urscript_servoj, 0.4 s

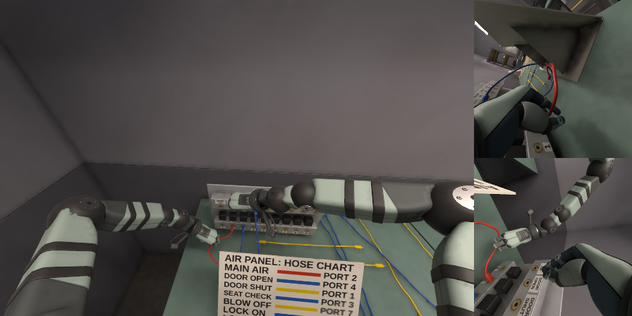R joints 118 25 59 110 15 4 -100, 503 49 1118, 46 15 -88, -1 99 16, 0, tips 12 37 104, 20 42 105, 6 43 105, -8 36 47. L joints 98 39 37 91 4 -27 -133, 474 151 897, 20 -11 -97, 22 97 -7, 0, tips 12 -31 104, 13 -47 106, 5 -37 62, -8 -34 56. Torso joints 844. Base. Camera 144 10 1595, 81 9 -58, 11 -99 0
servoj([2.0556, 0.4355, 1.0252, 1.9121, 0.2583, 0.0621, -1.7466]) # right
rq_move(255) # right
set_thumb([0.012, 0.037, 0.104]) # right
set_index([0.020, 0.042, 0.105]) # right
set_middle([0.006, 0.043, 0.105]) # right
set_ring([-0.008, 0.036, 0.047]) # right
servoj([1.7035, 0.6768, 0.6470, 1.5941, 0.0626, -0.4722, -2.3291]) # left
rq_move(255) # left
set_thumb([0.012, -0.031, 0.104]) # left
set_index([0.013, -0.047, 0.106]) # left
set_middle([0.005, -0.037, 0.062]) # left
set_ring([-0.008, -0.034, 0.056]) # left
set_torso([0.844])
set_base([0.000, 0.000, 0.0000])

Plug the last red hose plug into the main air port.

set_thumb([0.013, 0.046, 0.101]) # right
set_index([0.019, 0.037, 0.103]) # right
set_middle([0.005, 0.039, 0.103]) # right
servoj([1.7288, 0.7021, 0.6351, 1.6107, 0.0750, -0.4748, -2.3176]) # left
set_index([0.013, -0.045, 0.105]) # left
set_middle([0.005, -0.037, 0.063]) # left
set_ring([-0.008, -0.034, 0.055]) # left
